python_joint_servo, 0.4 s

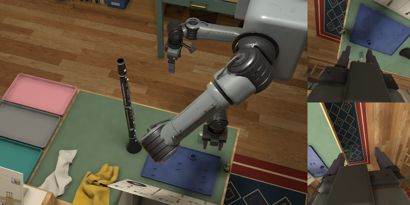R joints -7 0 1 97 -26 -91 24, 386 -219 210, 0 0 -100, 0 -100 0, 94. L joints 49 37 -126 121 -44 -57 -100, 109 168 198, 0 0 -100, 98 17 0, 50. Torso joints 744. Base. Camera 53 967 1592, 21 -55 -81, -95 -31 -4
right.servo_j([-0.118, -0.006, 0.022, 1.697, -0.448, -1.580, 0.425])
right.gripper.move(0.094)
left.servo_j([0.862, 0.642, -2.202, 2.105, -0.773, -0.994, -1.745])
left.gripper.move(0.050)
torso.move(0.744)
base.move(0.000, 0.000, 0.000)

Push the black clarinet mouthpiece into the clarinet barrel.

right.servo_j([-0.118, -0.005, 0.021, 1.697, -0.448, -1.579, 0.426])
left.servo_j([0.637, 0.615, -2.289, 1.931, -0.288, -1.066, -2.138])
